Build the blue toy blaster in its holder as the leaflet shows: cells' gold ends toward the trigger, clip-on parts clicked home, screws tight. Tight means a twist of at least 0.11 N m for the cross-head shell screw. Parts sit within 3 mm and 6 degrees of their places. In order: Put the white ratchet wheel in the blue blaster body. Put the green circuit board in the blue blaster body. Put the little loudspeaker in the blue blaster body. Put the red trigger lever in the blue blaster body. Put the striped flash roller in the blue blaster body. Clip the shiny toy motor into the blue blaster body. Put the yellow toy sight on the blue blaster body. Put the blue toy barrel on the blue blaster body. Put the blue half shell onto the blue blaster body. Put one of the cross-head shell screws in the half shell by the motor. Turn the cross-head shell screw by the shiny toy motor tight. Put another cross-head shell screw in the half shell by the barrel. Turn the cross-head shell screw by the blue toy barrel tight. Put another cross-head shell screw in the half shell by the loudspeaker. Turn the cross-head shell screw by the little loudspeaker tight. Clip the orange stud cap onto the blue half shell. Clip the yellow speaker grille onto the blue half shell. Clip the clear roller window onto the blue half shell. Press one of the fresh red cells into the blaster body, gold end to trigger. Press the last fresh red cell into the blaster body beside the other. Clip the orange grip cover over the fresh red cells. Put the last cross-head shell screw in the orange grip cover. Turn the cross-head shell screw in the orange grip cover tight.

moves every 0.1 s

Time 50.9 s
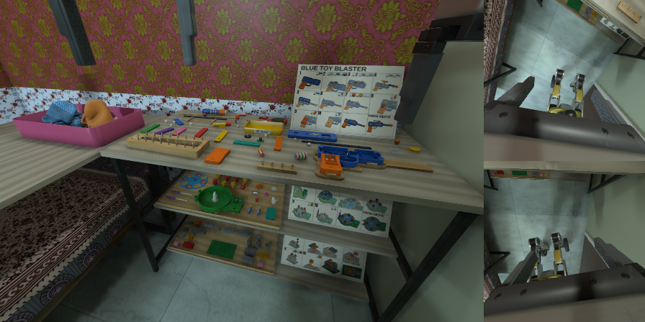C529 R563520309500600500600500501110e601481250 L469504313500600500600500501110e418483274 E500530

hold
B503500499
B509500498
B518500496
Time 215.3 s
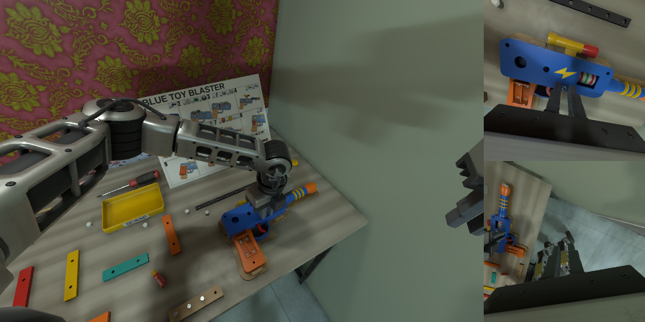C545 R579568284500600500589500454016e615490226 L516626321500600500582500558014e448548316 E512545

L499500500500447500500
L500500500500448500500
L500500500500448500500
L500500500501448500500
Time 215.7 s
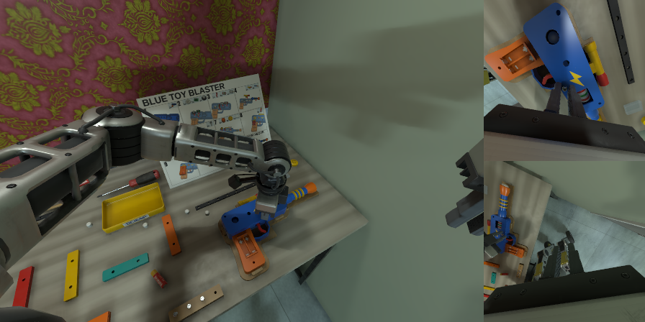C545 R579568284500600500589500454016e615490226 L516626322500600500515500599014e446551315 E512545

L500500499500448500500e499503500
L500500500500448500500
L500500501500447500500
L500500500500447500500
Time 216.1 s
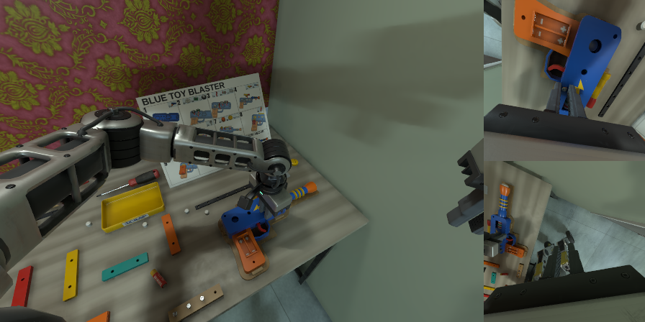C545 R580566284500600500589500454016e616488226 L516624322500600500440500580014e446551315 E512545

L499500500500448500500
L500500500500448500500
L500500500500447500500
L500500500500447500500
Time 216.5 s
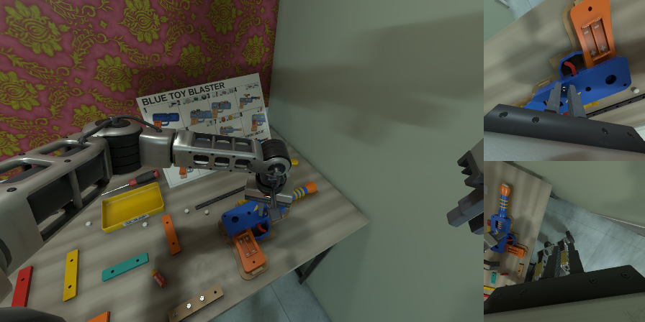C545 R580566284500600500589500454016e616488226 L516624322500600500401500513014e446555314 E512545

L500501500500448500500
L500501500500448501500
L500500501500448501500
L500500501500448500500
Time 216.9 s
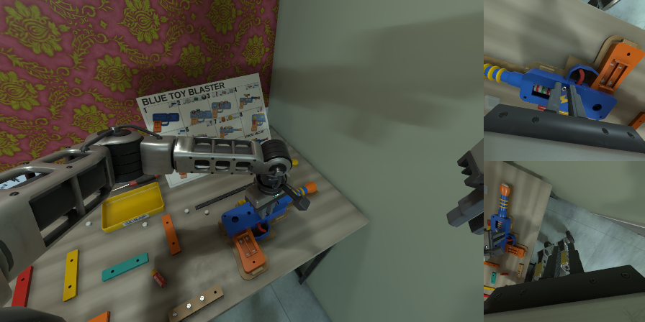C545 R580566284500600500589500454016e616488226 L516624322500600500422500438014e446559312 E512545

L500500500500448500500
L500500499500459500500
L500500500500480500500
hold
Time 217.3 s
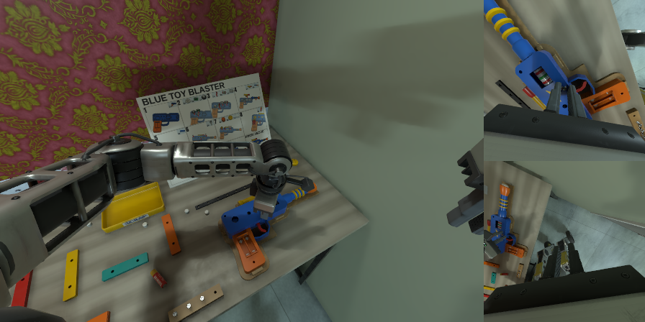C545 R580566284500600500589500454016e616488226 L516624322500600500468500405014e445562311 E512545

L500500500
hold
hold
L501500500
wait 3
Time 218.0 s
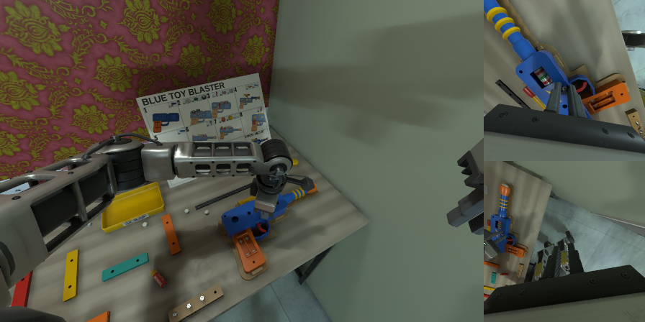C545 R580566284500600500589500454016e616488226 L516624322500600500468500405014e446562311 E512545

L500500500500500500495
hold
hold
L500500500500500500497
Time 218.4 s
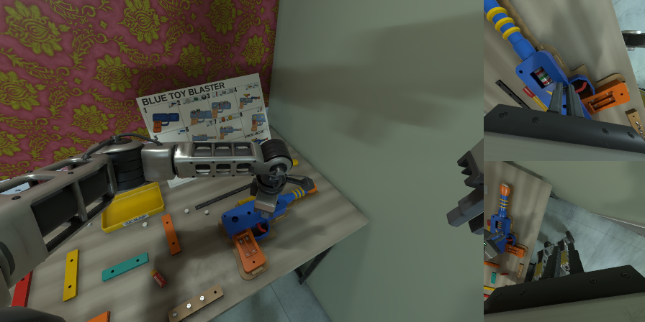C545 R580566284500600500589500454016e616488226 L516624322500600500468500405009e446562311 E512545

hold
hold
L500500500500512500500
L500500500500533500500
L500500500500548500500
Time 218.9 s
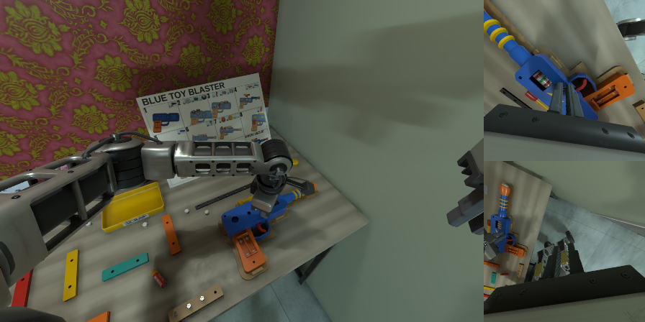C545 R580566284500600500589500454016e616488226 L516624322500600500447500415008e446561311 E512545

L500500500500552500500
L500500500500552500500
L501500500500552500500
L500500500500553500500e501488504
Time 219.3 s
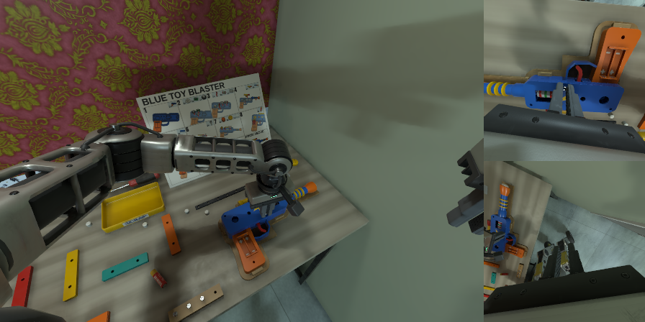C545 R580566284500600500589500454016e616488226 L516624322500600500402500478008e446557313 E512545

L500500500500553500500
L500500500500552500500
L500500500500552500500
L500500500500552500500
